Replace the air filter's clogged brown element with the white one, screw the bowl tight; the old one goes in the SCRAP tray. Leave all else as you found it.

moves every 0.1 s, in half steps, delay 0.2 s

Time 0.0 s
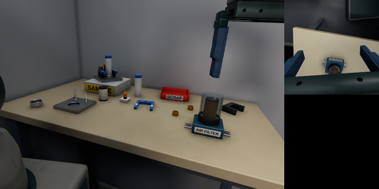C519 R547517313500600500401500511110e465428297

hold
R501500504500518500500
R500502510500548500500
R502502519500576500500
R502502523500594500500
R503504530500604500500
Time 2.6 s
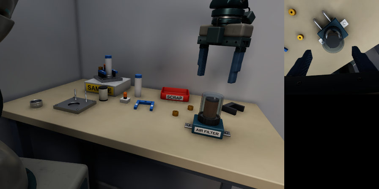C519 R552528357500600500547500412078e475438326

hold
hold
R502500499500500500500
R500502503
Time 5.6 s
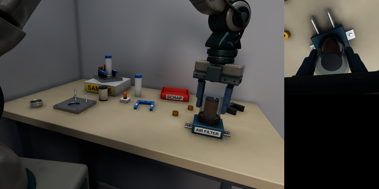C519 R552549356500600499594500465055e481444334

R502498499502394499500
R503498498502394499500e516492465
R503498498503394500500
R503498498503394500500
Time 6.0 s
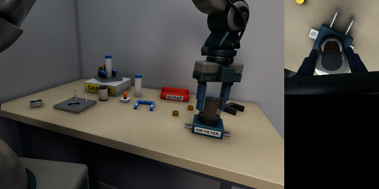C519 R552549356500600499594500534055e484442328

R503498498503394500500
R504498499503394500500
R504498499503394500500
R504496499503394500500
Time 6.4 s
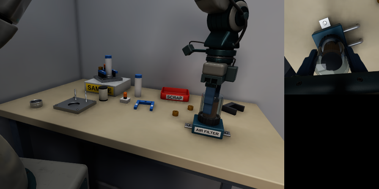C519 R552549356500600499541501591055e486441322

R504496499503394500500
R504496499501394502500
R506496501501392502500
R506496501501392502500e520502470
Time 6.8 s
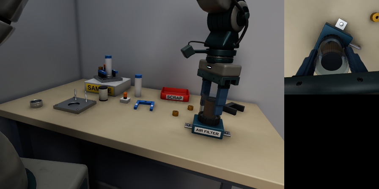C519 R552549355500600499453501588055e489441318

R506496501501394502500
R506496501501394502500
R503496500501394502500
R503496500501394502500
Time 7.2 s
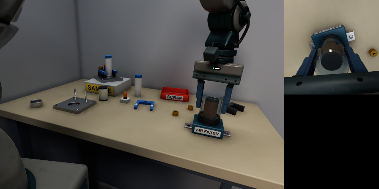C519 R552549355500600500407500536055e492441312

R503496500501394502500
R503496500500394500500
R503496500500394500500
R502494499498394501500e523508470
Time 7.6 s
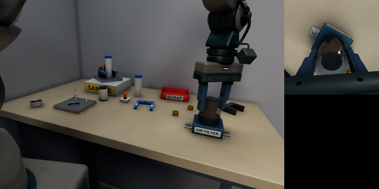C519 R552549356500600500414500449055e495442307

R502494499498394501500
R502494499498394501500
R502494499498394501500
R500494497498392501500
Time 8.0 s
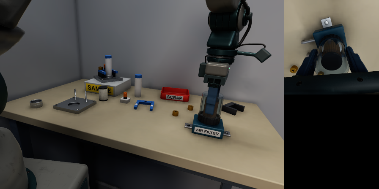C519 R552549356500600500468500405055e500444301

R500494497498396501500
R500494497498414501500
R500494497498436501500
R502494496498466501500
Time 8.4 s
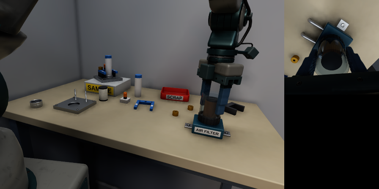C519 R552549356500600501550501413055e504447296

R502494496498488501500
hold
hold
R500500500500500500500
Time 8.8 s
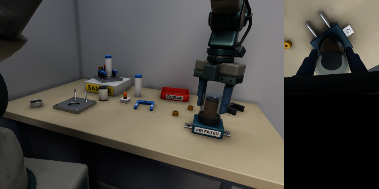C519 R552549356500600501563501422055e505447295

hold
hold
hold
R500500500500500500500
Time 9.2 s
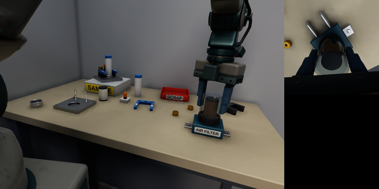C519 R552549356500600501564500423055e505447295

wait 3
R500500500500502500512
R500498497500506500500
R502494496498516501500
R500496497498538501500
R500500500500560500500
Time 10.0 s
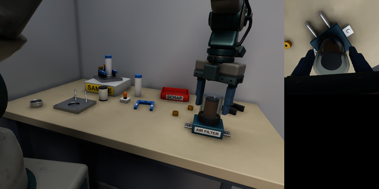C519 R552548356500600501561500421067e504447295

R498500501500582500500
R499500498499598498500
R500500500499604498500
R498500501500606500500
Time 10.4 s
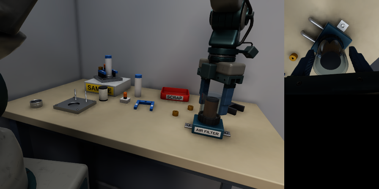C519 R552548356500600500514500401067e501445300

R500500500500606500500
R500500500500604500500
R500498500500604500500
R500500500500606500500
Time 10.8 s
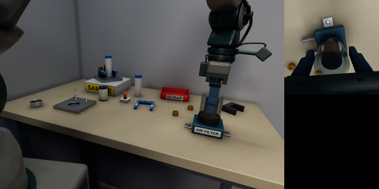C519 R552548356500600500431500427067e497443306

R500500500500606500500
R498500501500606500500
R498500501500606500500e489498518
R500500500500606500500
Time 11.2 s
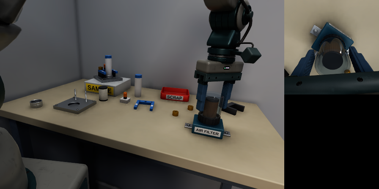C519 R552548356500600500401500489067e493441311

R502500499500606500500
R500500500500604500500
R498500501498604501500
R500500500498606501500
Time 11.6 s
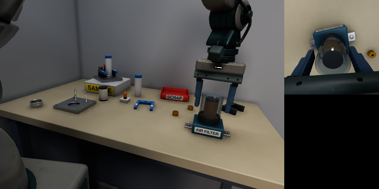C519 R552548356500600500430500571067e490441316

R500502500500606500500
R500502500500606500500
R500500500500606500500
R498500501500606500500
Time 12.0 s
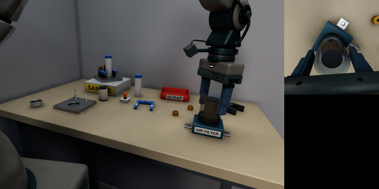C519 R552548355500600500492500600067e487441321

R498500501500606500500
R500500500500604500500e490502517
R500500500500604500500
R500500500500606500500
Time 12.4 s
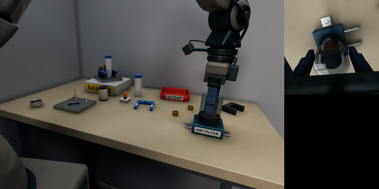C519 R552548356500600500573500568067e484442326

R500500500500606500500
R500502500500606500500
R500502500500606500500
R498500501498606501500
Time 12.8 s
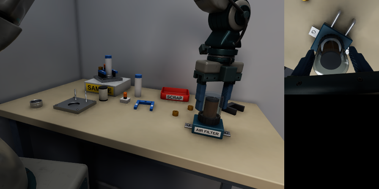C519 R552549356500600500600500494067e482443331

R498500501500606500500
R500500500500602500500
R500500500500584500500
R500500500500562500460e494506512
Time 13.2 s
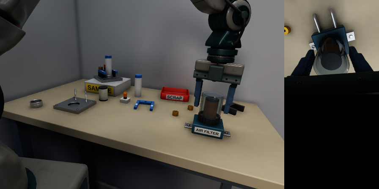C519 R552549356500600500566500425067e478445338

R500502500500530500460
R500500500500498500460
R500500500500466500490
R500500500500440500490
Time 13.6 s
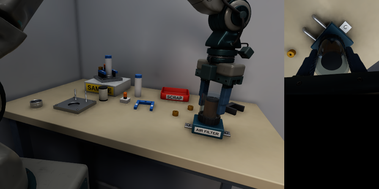C519 R552549356500600500543500410054e478445339

R500500500500418500490
R500500500500402500500
R502500499500396500500
R502498499500394500500
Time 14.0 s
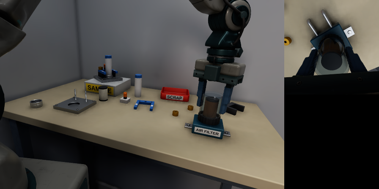C519 R552549356500600500586500450054e480444335

R502498499500394500500
R502498499502394499500
R502498499502394499500e517492470
R502498499502394499500
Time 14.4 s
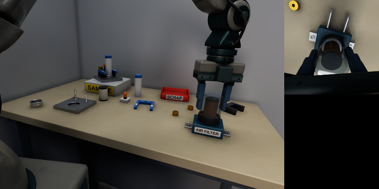C519 R552549356500600500596500527054e482442329

R503498498502394499500
R504498499502394499500
R504498499502394499500
R504498499502394499500
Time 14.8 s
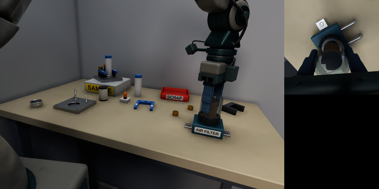C519 R552549356500600499555501583054e486441324

R504496499502396499500
R504496499502396499500
R504496499503394500500e518500471
R504496499501394502500
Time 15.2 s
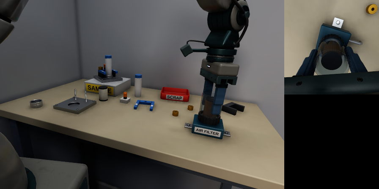C519 R552549356500600499479501598054e488441319

R504496499501394502500
R503496500501394502500
R503496500501394502500
R503496500501394502500
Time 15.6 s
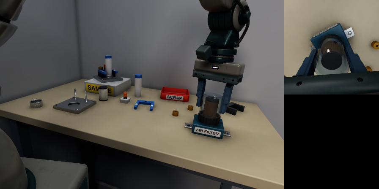C519 R552548355500600500410500544054e491441314

R503496500501394502500e518506471
R503496500501394502500
R503496500501396502500
R503496500500396500500
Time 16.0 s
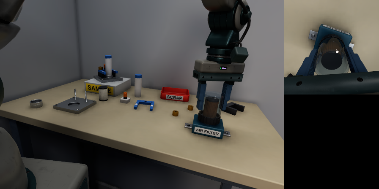C519 R552548356500600500403500475054e494442309

R502494499498394501500
R502494499498394501500
R502494499498394501500e523510470
R502494499498394501500
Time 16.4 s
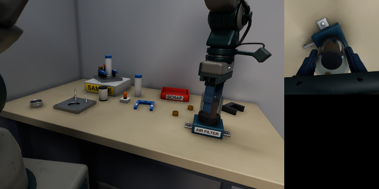C519 R552548356500600500450500413054e498443304

R502494499498394501500
R500494497498398501500
R500494497498414501500
R500494497498436501500
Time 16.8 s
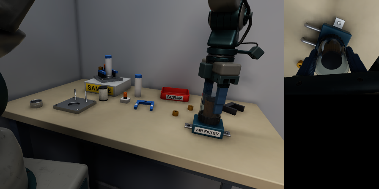C519 R552548356500600500527500404054e502446297

R502494496498466501500
hold
R502494496498498501500
hold
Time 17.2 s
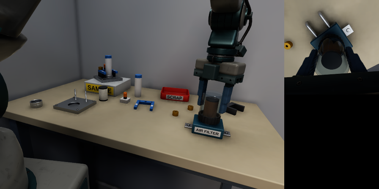C519 R552548356500600501562500422054e504447295

hold
R499500498500500500500
hold
hold
hold
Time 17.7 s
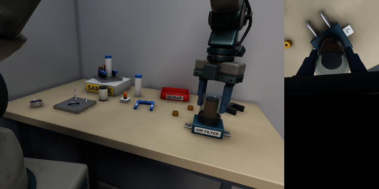C519 R552548356500600501564500423054e504447295

R500500500500500500500
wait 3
R500500500500502500513
R500498497500508500500
R502494496500516500500
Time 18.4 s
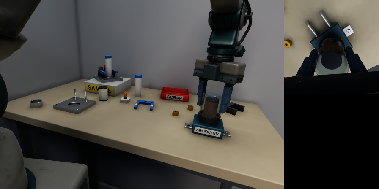C519 R552548356500600501564500423067e504447295

R500496497498536501500
R500500500498560501500
R498500501500584500500
R498498501499598498500
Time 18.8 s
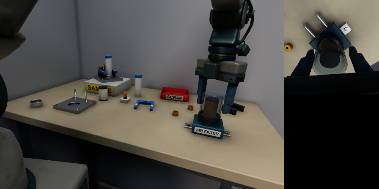C519 R552548355499600500546500411067e502446297

R500500500499604498500
R501500502500606500500
R499500498500606500500
R499500498500606500500
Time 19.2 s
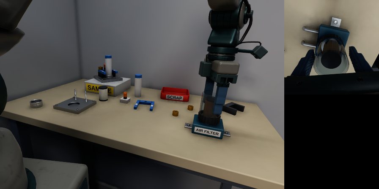C519 R552548356500600500465500406067e498443303

R498500501500604500500
R500500500500604500500
R500500500500606500500
R500500500500606500500
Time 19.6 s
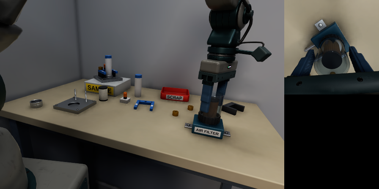C519 R552548356500600500413500451067e494442309

R500500500500606500500e489498518
R498500501500606500500
R498500501500606500500
R500500500500606500500
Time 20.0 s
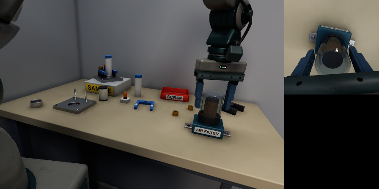C519 R552548355500600500408500538067e491441313

R500500500498604501500
R500500500498604501500
R501502502500606500500
R500502500500606500500
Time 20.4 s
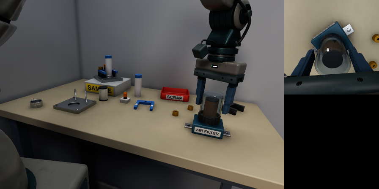C519 R552548356500600500454500589067e488441319

R500500500500606500500
R498500501500606500500
R498500501500606500500e490502517
R500500500500606500500
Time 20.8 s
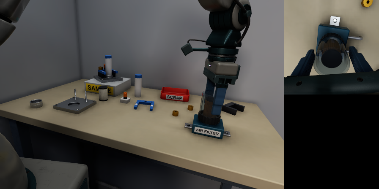C519 R552548356500600500532500595067e485441324

R502500499500606500500
R498500501500604500500
R498500501500604500500
R500500500500606500500
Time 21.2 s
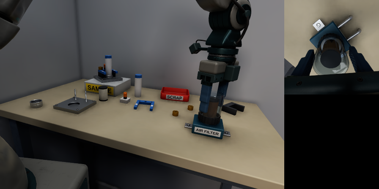C519 R552548356500600500590500543067e483442328

R500502500500606500500
R500502500500606500500
R500500500500606500500
R500500500498602501500
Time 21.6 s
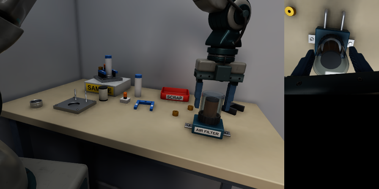C519 R552548356500600500594500465067e480443334

R500500500498584501500
R500500500500562500460e494504512
R500500500500530500460
R500500500500500500460
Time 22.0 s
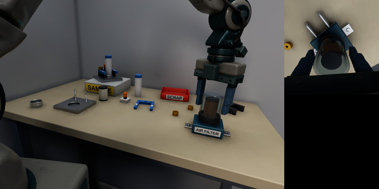C519 R552548356500600500545500411055e477445339

R500500500500466500490
R500500500500440500490
R500500500500416500490
R500500500502402499500
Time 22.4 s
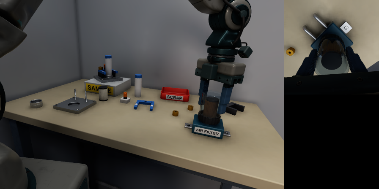C519 R552548356500600500557500418055e478445338

R500500497502396499500
R502500499502394499500
R502498499502394499500
R502498499502394499500
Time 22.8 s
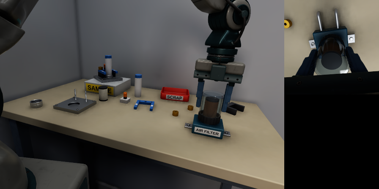C519 R552548356500600499599500488055e481443332

R502498499502394499500
R503498498502394499500e517494467
R503498498503394500500
R503498498503394500500
